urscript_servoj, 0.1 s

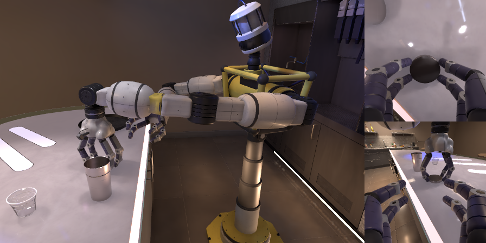R joints 76 43 -83 123 23 -34 149, 744 25 96, 62 74 -26, 77 -64 0, 116, tips 29 -71 234, 29 71 234, -29 71 234, -29 -71 234. L joints 97 5 -93 34 -84 95 -10, 952 162 24, 0 0 -100, 77 -64 0, 80, tips 30 53 235, 29 -53 234, -29 -55 234, -29 53 234. Torso joints 569. Camera 872 1214 595, -27 -90 -34, -96 29 0
servoj([1.3244, 0.7551, -1.4487, 2.1410, 0.4056, -0.5852, 2.6069]) # right
rq_move(108) # right
set_thumb([0.029, -0.071, 0.234]) # right
set_index([0.029, 0.071, 0.234]) # right
set_middle([-0.029, 0.071, 0.234]) # right
set_ring([-0.029, -0.071, 0.234]) # right
servoj([1.6964, 0.0853, -1.6159, 0.6008, -1.4707, 1.6543, -0.1767]) # left
rq_move(154) # left
set_thumb([0.030, 0.053, 0.235]) # left
set_index([0.029, -0.053, 0.234]) # left
set_middle([-0.029, -0.055, 0.234]) # left
set_ring([-0.029, 0.053, 0.234]) # left
set_torso([0.569])

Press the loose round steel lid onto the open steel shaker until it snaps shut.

servoj([1.6954, 0.0884, -1.6156, 0.6073, -1.4711, 1.6502, -0.1742]) # left
rq_move(179) # left
set_thumb([0.030, 0.027, 0.229]) # left
set_index([0.029, -0.020, 0.226]) # left
set_middle([-0.029, -0.019, 0.226]) # left
set_ring([-0.029, 0.020, 0.226]) # left
